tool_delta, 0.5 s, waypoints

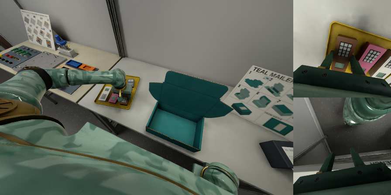R 253 592 -28, 16 99 3, -90 14 42, 50. L -144 561 396, 2 99 12, -99 0 14, 49. Base. Head 24 55. Camera 1444, 0 82 57, 100 0 0

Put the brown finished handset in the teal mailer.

L502490438499502502490 E499500
